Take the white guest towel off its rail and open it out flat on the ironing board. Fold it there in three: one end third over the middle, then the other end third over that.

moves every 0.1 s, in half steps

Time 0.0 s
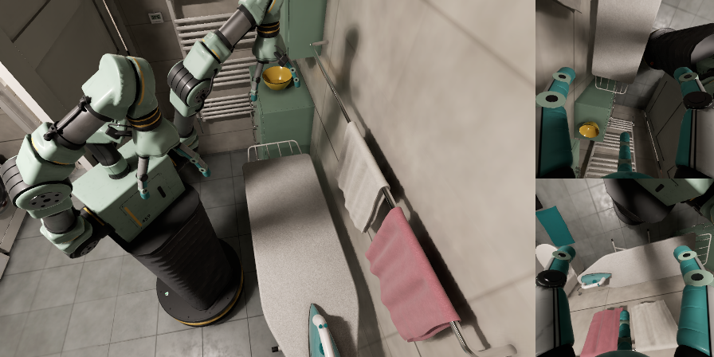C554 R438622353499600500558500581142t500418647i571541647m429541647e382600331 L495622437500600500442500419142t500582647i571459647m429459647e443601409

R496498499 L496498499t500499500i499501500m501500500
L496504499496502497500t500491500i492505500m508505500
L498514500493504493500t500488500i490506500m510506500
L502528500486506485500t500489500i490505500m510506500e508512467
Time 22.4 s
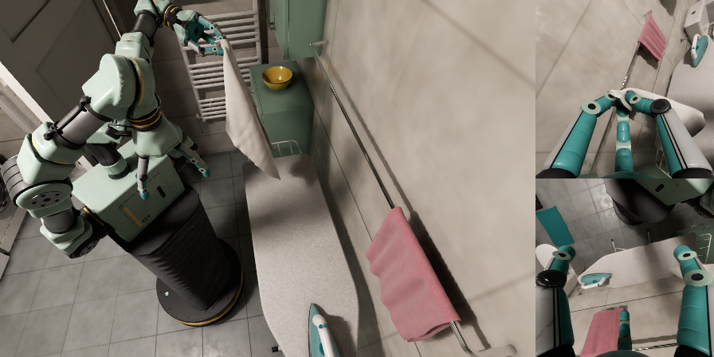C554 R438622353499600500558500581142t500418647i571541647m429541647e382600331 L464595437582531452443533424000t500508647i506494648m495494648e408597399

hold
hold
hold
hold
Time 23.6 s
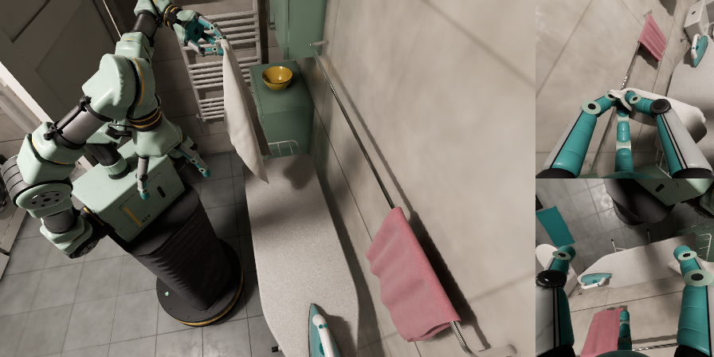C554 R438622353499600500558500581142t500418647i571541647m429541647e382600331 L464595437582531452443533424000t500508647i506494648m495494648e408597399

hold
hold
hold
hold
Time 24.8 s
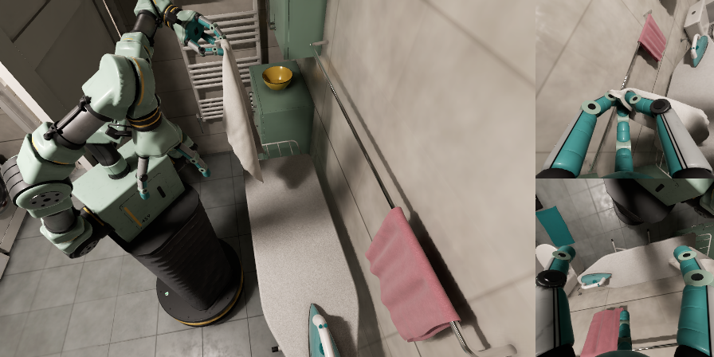C554 R438622353499600500558500581142t500418647i571541647m429541647e382600331 L464595437582531452443533424000t500508647i506494648m495494648e408597399

hold
hold
hold
hold
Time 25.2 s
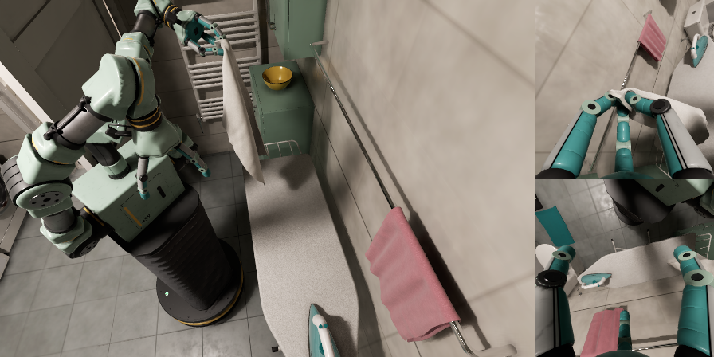C554 R438622353499600500558500581142t500418647i571541647m429541647e382600331 L464595437582531452443533424000t500508647i506494648m495494648e408597399

hold
hold
hold
hold
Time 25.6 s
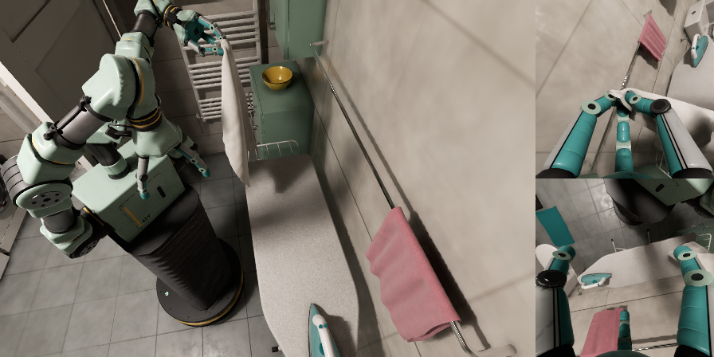C554 R438622353499600500558500581142t500418647i571541647m429541647e382600331 L464595437582531452443533424000t500508647i506494648m495494648e408597399

hold
hold
hold
hold
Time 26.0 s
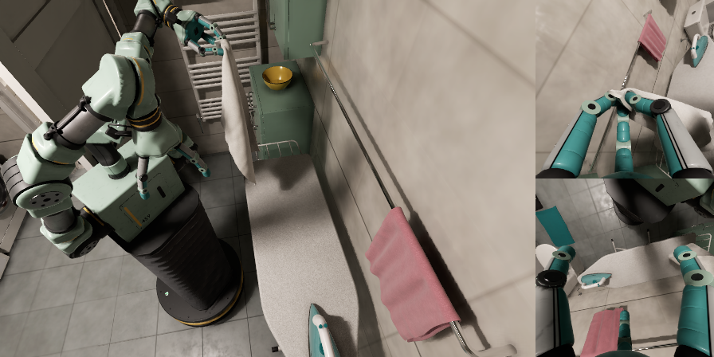C554 R438622353499600500558500581142t500418647i571541647m429541647e382600331 L464595437582531452443533424000t500508647i506494648m495494648e408597399

hold
hold
hold
hold
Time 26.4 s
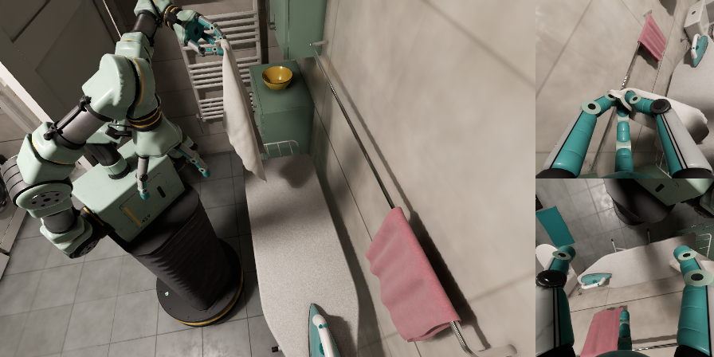C554 R438622353499600500558500581142t500418647i571541647m429541647e382600331 L464595437582531452443533424000t500508647i506494648m495494648e408597399

hold
hold
hold
hold
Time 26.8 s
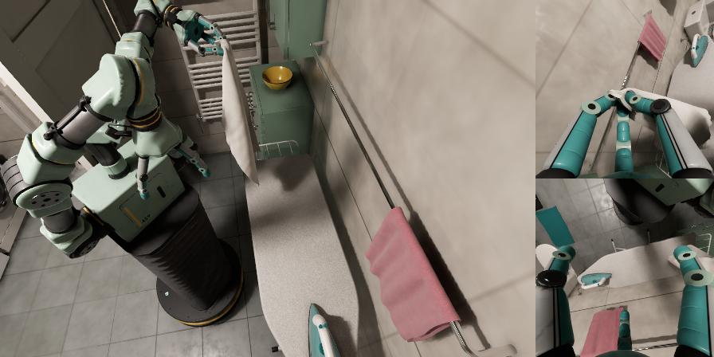C554 R438622353499600500558500581142t500418647i571541647m429541647e382600331 L464595437582531452443533424000t500508647i506494648m495494648e408597399

hold
hold
hold
hold
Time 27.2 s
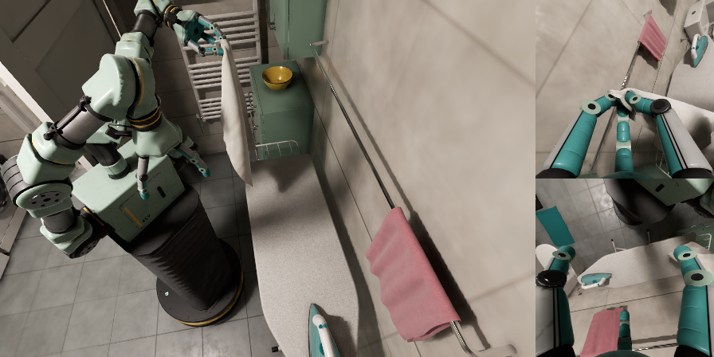C554 R438622353499600500558500581142t500418647i571541647m429541647e382600331 L464595437582531452443533424000t500508647i506494648m495494648e408597399

hold
hold
hold
hold
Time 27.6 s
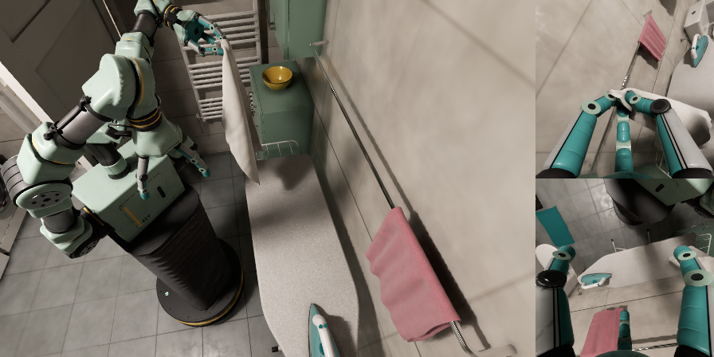C554 R438622353499600500558500581142t500418647i571541647m429541647e382600331 L464595437582531452443533424000t500508647i506494648m495494648e408597399

hold
hold
hold
hold
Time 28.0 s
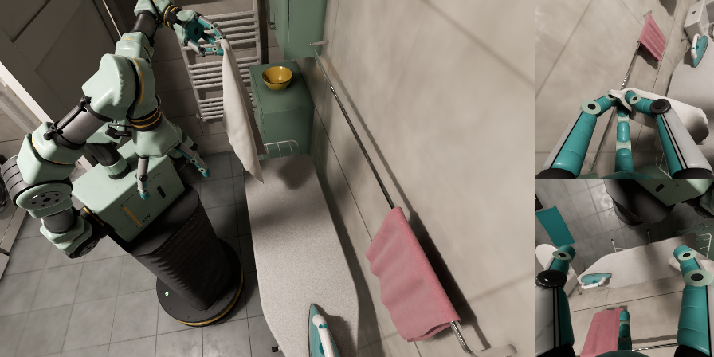C554 R438622353499600500558500581142t500418647i571541647m429541647e382600331 L464595437582531452443533424000t500508647i506494648m495494648e408597399

hold
hold
hold
hold
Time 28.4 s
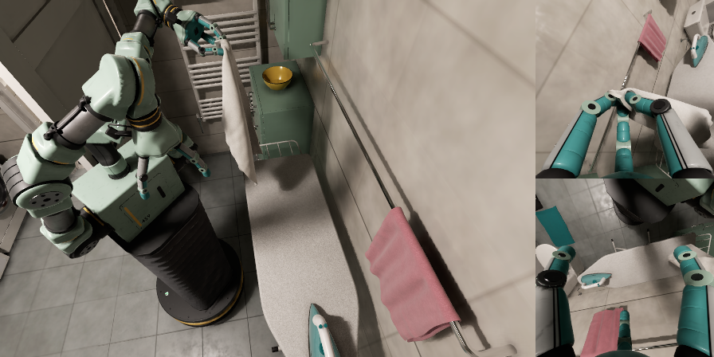C554 R438622353499600500558500581142t500418647i571541647m429541647e382600331 L464595437582531452443533424000t500508647i506494648m495494648e408597399

hold
hold
hold
hold
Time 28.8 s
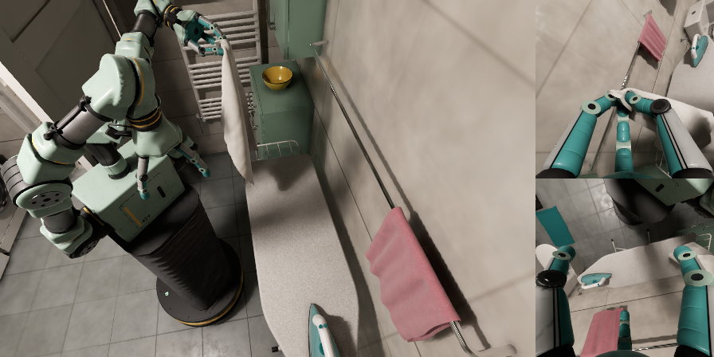C554 R438622353499600500558500581142t500418647i571541647m429541647e382600331 L464595437582531452443533424000t500508647i506494648m495494648e408597399

hold
hold
hold
hold
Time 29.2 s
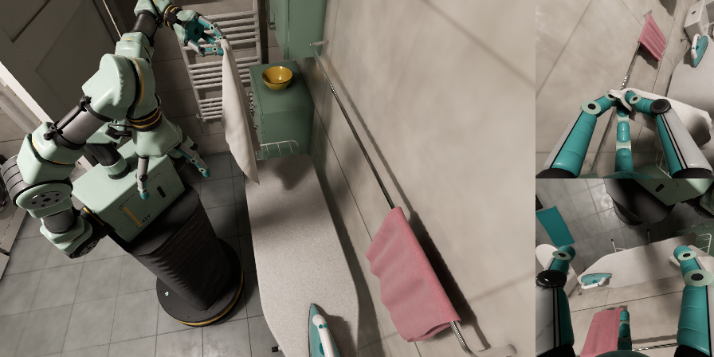C554 R438622353499600500558500581142t500418647i571541647m429541647e382600331 L464595437582531452443533424000t500508647i506494648m495494648e408597399

hold
hold
hold
hold
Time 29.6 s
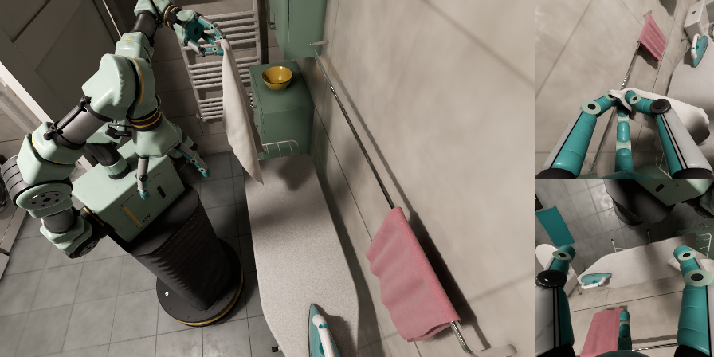C554 R438622353499600500558500581142t500418647i571541647m429541647e382600331 L464595437582531452443533424000t500508647i506494648m495494648e408597399

hold
hold
hold
hold
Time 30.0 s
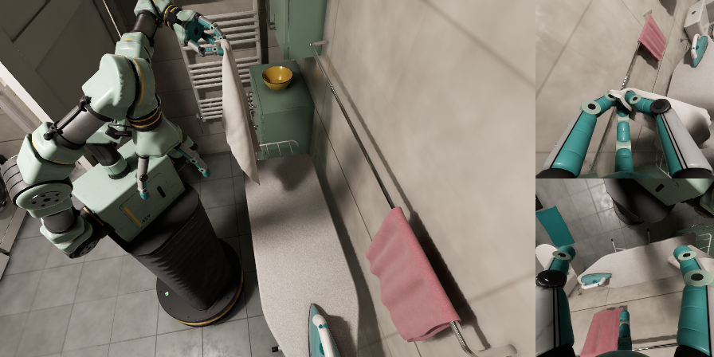C554 R438622353499600500558500581142t500418647i571541647m429541647e382600331 L464595437582531452443533424000t500508647i506494648m495494648e408597399

hold
hold
hold
hold
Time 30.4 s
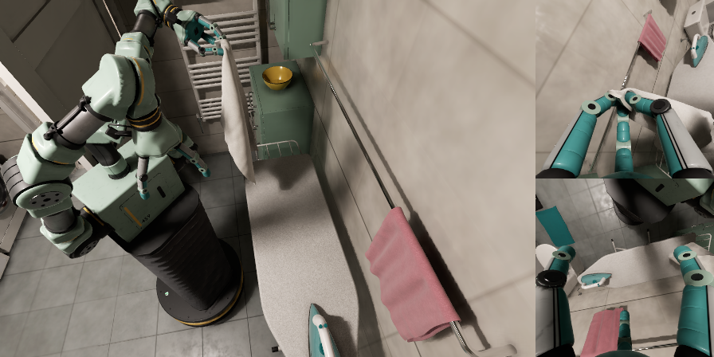C554 R438622353499600500558500581142t500418647i571541647m429541647e382600331 L464595437582531452443533424000t500508647i506494648m495494648e408597399

hold
hold
hold
hold
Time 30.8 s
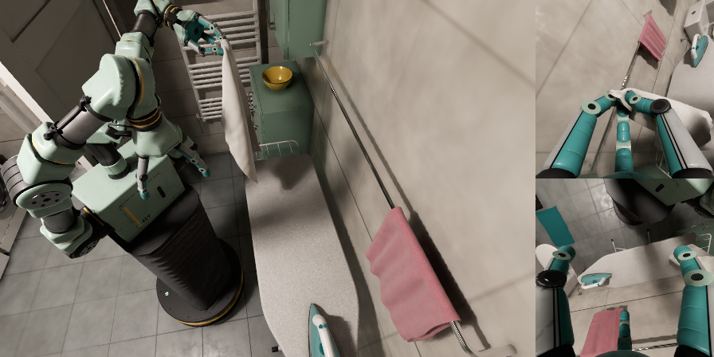C554 R438622353499600500558500581142t500418647i571541647m429541647e382600331 L464595437582531452443533424000t500508647i506494648m495494648e408597399

hold
hold
hold
hold
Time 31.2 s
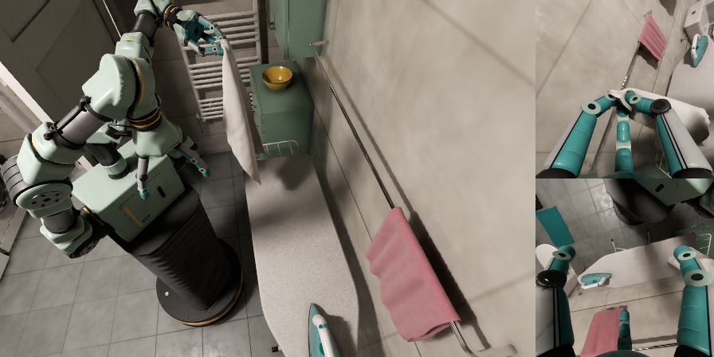C554 R438622353499600500558500581142t500418647i571541647m429541647e382600331 L464595437582531452443533424000t500508647i506494648m495494648e408597399

hold
hold
hold
hold
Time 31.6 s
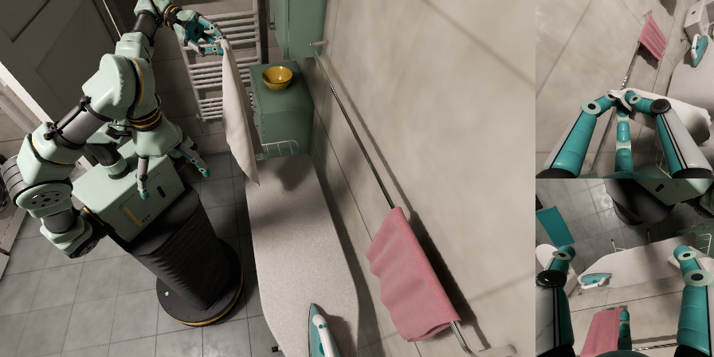C554 R438622353499600500558500581142t500418647i571541647m429541647e382600331 L464595437582531452443533424000t500508647i506494648m495494648e408597399

hold
hold
hold
hold
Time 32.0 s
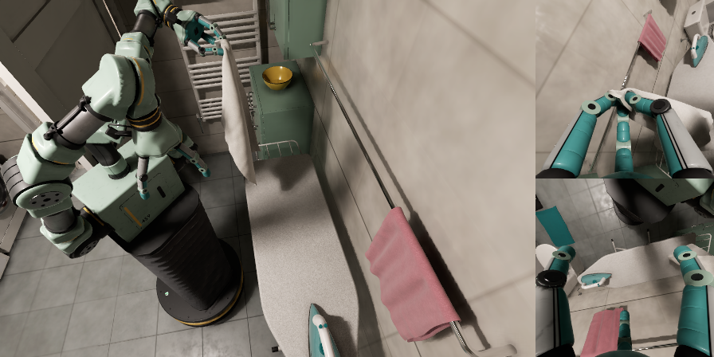C554 R438622353499600500558500581142t500418647i571541647m429541647e382600331 L464595437582531452443533424000t500508647i506494648m495494648e408597399

hold
hold
hold
hold
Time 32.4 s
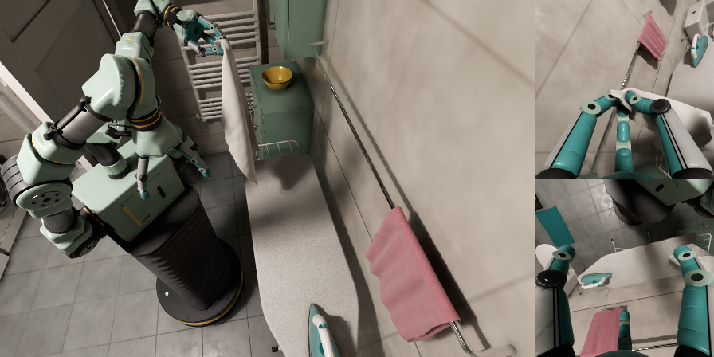C554 R438622353499600500558500581142t500418647i571541647m429541647e382600331 L464595437582531452443533424000t500508647i506494648m495494648e408597399

hold
hold
hold
hold
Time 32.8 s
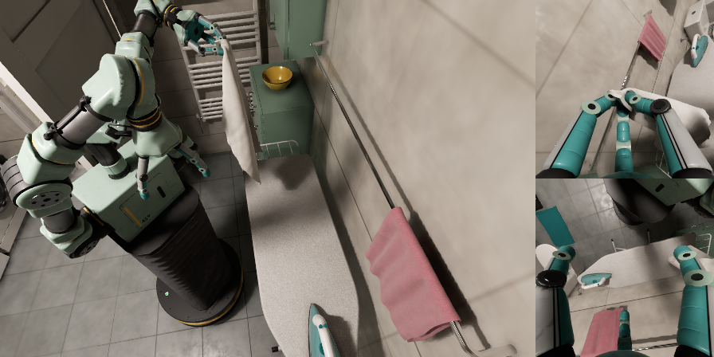C554 R438622353499600500558500581142t500418647i571541647m429541647e382600331 L464595437582531452443533424000t500508647i506494648m495494648e408597399

hold
hold
hold
hold
